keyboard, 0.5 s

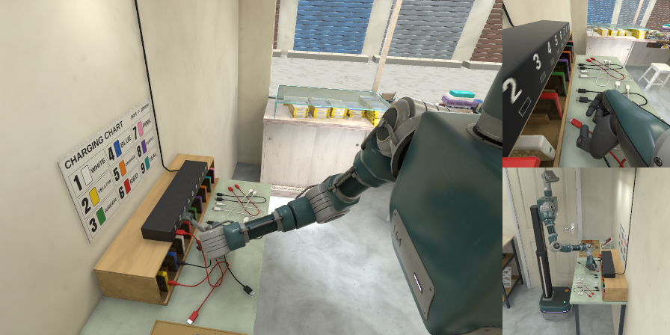R -133 712 645, -47 85 24, 45 0 89, 9, tips 18 30 106, 18 64 108, 6 44 74, -10 41 66, -21 39 60. Base. Camera 731, 2 54 84, 100 -3 0

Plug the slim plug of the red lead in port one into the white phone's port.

> a15 f21 w6 z2 thumb 0 -2 0 index 0 1 0
